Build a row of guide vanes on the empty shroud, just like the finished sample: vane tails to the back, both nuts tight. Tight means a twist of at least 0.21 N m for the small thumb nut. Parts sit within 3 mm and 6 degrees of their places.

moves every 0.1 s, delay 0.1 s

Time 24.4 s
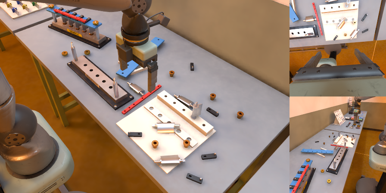C546 R494623385500600500566500425110e409547359

hold
R501500500
R502501499500500500460
R505513496500500500460
R509532494500500500460
R511545493
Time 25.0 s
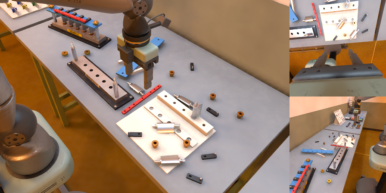C546 R495626384500600500566500425070e410547360

R512548492
R512547491
R512547492
R511547492
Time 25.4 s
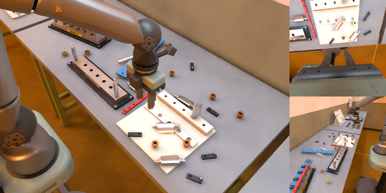C546 R500646381499600500566500425041e421547363

R511547491
R512547491
R512547492
R509538494500500499500
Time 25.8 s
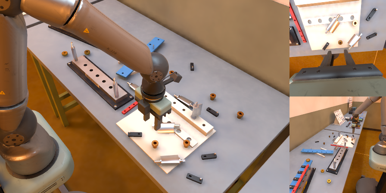C546 R505668377499600500566500425041e437551367

R505527497
R502515499
hold
hold
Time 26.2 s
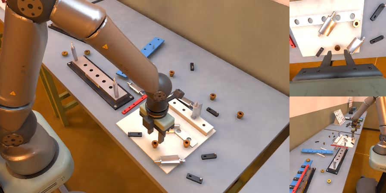C546 R508681375500600500566500425041e447555370

R499500500
hold
R500500500
hold
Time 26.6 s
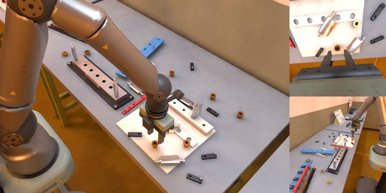C546 R508681375500600500566500425041e447555370

hold
R500508500
R499516501
R499520501
R500519501
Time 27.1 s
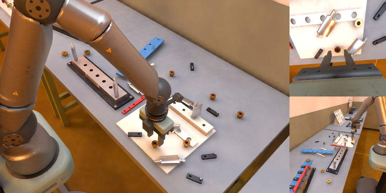C546 R508686376500600500566500425041e450557370

R500516501
R500513500
hold
R500502500
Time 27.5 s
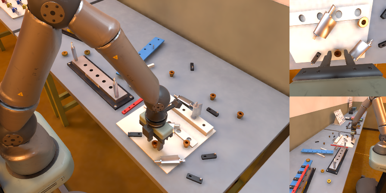C546 R508692376500600500566500425041e455560371

hold
R500500500500500500460
hold
hold
hold
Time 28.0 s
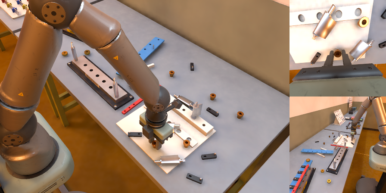C546 R508692376500600500566500425023e455560371

hold
hold
R500494500
R500489500
R500487500
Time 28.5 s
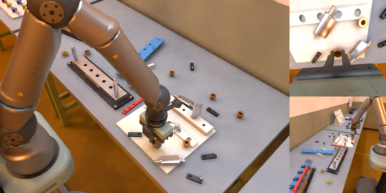C546 R508691376500600500566500425023e455559371

R500489500
R500493500
hold
hold
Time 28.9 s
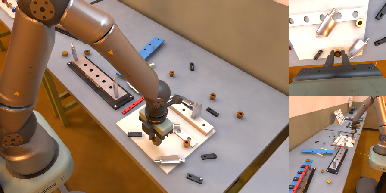C546 R508687376500600500566500425023e451557371

R500491501
R498481502
R494469508
R490462516
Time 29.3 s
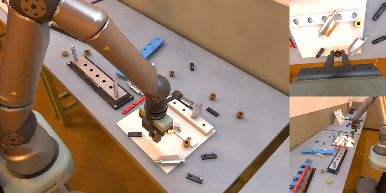C546 R507681377500600500566500425023e448556370

R483466526
R477474534
R474482539
R472487541
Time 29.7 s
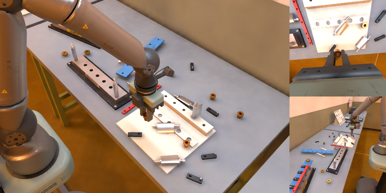C546 R499667389501600500566499425023e433550369

R472489542501501500500
R472489542
R472489542
R472489542
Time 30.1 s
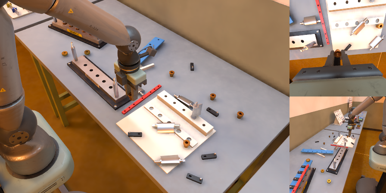C546 R486662408501600500565499424023e425549370

R472489542
R472489542
R472490541
R472489541
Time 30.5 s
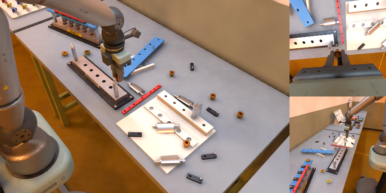C546 R473657427501600500565500424023e421548372

R472489542
R473489542
R472491542
R472495541
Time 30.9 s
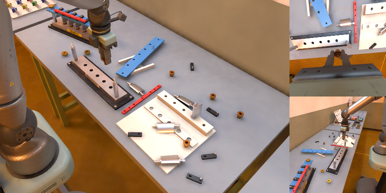C546 R461652446501600500565499424023e421549376

R474507540
R476520536
R483533526
R490543516
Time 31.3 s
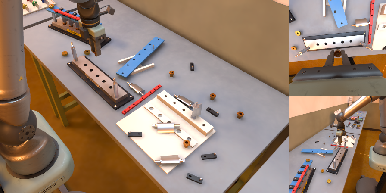C546 R449658462501600500565499424023e424552387

R496549507
R499548502
R500538499
R500525499
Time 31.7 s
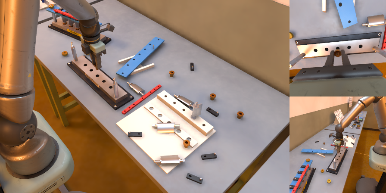C546 R448678465500600500565500424023e430558400

R500512499
hold
hold
hold
hold
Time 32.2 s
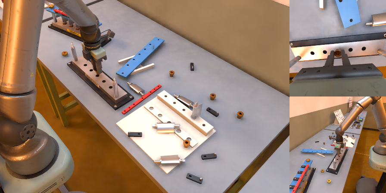C546 R448683465501600500565500424023e431560403

R498502500
R497504499
R498504499
R499503499
R500503499
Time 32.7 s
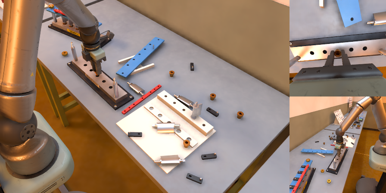C546 R447684465501600501565500424023e431560404

R500503500
R500504500
R500505500
hold
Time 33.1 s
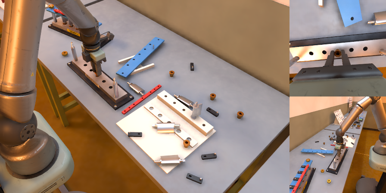C546 R447685465501600500565500424023e431561404

hold
R500503500
R500501500
hold
R499502500
hold
R500502499
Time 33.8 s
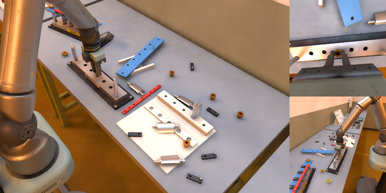C546 R447686464501600501565500424023e431561404

R501501500
hold
R501502501500501500500
hold
